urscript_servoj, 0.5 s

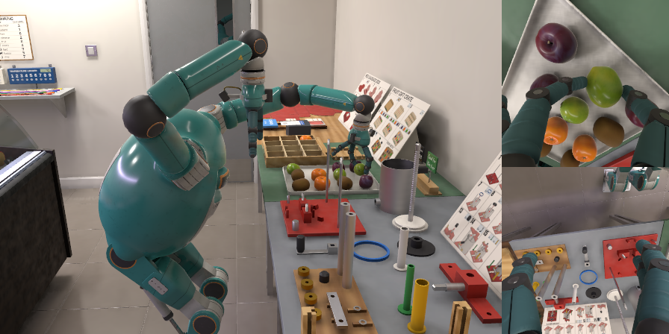R joints 70 135 1 109 144 -112 -55, 288 -350 307, 0 0 -100, 0 100 0, 126, tips 0 -75 146, 12 74 147, -12 74 147. L joints 130 52 -96 62 -72 92 -15, 636 200 55, -7 8 -99, 62 -77 -10, 92, tips 0 56 145, 12 -5 143, -12 -103 128. Torso joints 336. Base. Camera 346 -1449 629, -6 94 -33, 100 5 -2
servoj([1.2186, 2.3538, 0.0109, 1.9032, 2.5057, -1.9614, -0.9629]) # right
rq_move(0) # right
set_thumb([0.000, -0.075, 0.146]) # right
set_index([0.012, 0.074, 0.147]) # right
set_middle([-0.012, 0.074, 0.147]) # right
servoj([2.2758, 0.9116, -1.6702, 1.0894, -1.2507, 1.6015, -0.2646]) # left
rq_move(68) # left
set_thumb([0.000, 0.056, 0.145]) # left
set_index([0.012, -0.005, 0.143]) # left
set_middle([-0.012, -0.103, 0.128]) # left
set_torso([0.336])
set_base([0.000, 0.000, 0.0000])

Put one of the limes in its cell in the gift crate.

servoj([1.2176, 2.3544, 0.0119, 1.9033, 2.5061, -1.9610, -0.9628]) # right
servoj([2.3537, 1.1164, -1.6508, 1.2892, -1.2273, 1.6810, -0.1289]) # left
rq_move(98) # left
set_thumb([0.000, 0.049, 0.145]) # left
set_index([0.012, 0.004, 0.139]) # left
set_base([0.000, 0.000, -0.0003])
